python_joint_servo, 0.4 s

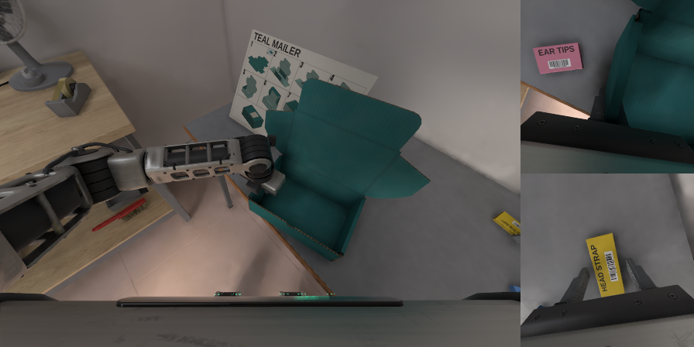R joints -11 79 -13 45 -67 63 100, 261 -699 21, 19 10 -98, 46 -89 0, 66. L joints 55 17 -85 99 47 -81 48, 390 -15 23, 18 -11 -98, -55 -83 -1, 9. Torso joints 454. Base. Head 0 56. Camera 111 0 515, 56 0 -83, 0 -100 0
right.servo_j([-0.197, 1.374, -0.220, 0.785, -1.175, 1.093, 1.744])
right.gripper.move(0.066)
left.servo_j([0.959, 0.296, -1.488, 1.723, 0.814, -1.413, 0.831])
left.gripper.move(0.009)
torso.move(0.454)
base.move(0.000, 0.000, 0.000)
head.move(-0.002, 0.978)

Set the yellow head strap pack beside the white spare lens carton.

right.servo_j([-0.145, 1.350, -0.241, 0.763, -1.211, 1.100, 1.741])
left.servo_j([0.958, 0.298, -1.487, 1.724, 0.815, -1.410, 0.831])
left.gripper.move(0.007)
